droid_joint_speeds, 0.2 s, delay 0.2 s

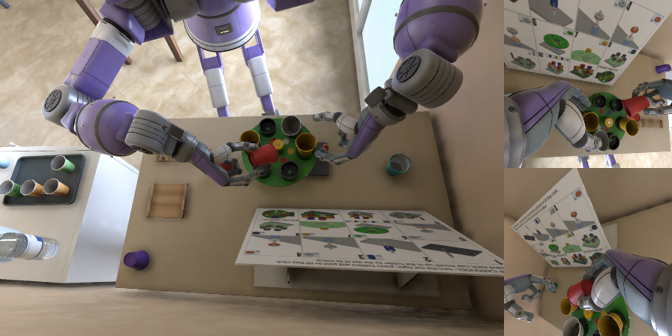R joints 107 46 -65 108 90 -56 102, 535 1 178, -21 92 -34, 80 -4 -60, 32, tips 15 22 124, 23 69 126, 6 68 125, -10 40 64. L joints -30 132 64 83 136 -75 51, 523 152 185, -58 -61 -54, -68 1 73, 65, tips 15 -7 124, 24 -87 125, 6 -87 125, -10 -40 66. Torso joints 312. Camera 782 16 721, -39 -4 -92, 20 97 -13

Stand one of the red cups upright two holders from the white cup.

[-0.20, -0.39, 0.02, -0.34, -0.56, 0.46, 0.55, 0.71, 0.000, 0.000, 0.000, 0.000, 0.000, 0.000, 0.000, 0.000, 0.000, 0.000, 0.000, 0.000, -0.14, -0.28, -0.01, 0.10, 0.34, 0.50, 0.48, 0.32, 0.000, 0.000, 0.000, 0.000, 0.000, 0.000, 0.000, 0.000, 0.000, 0.000, 0.000, 0.000, 0.001]
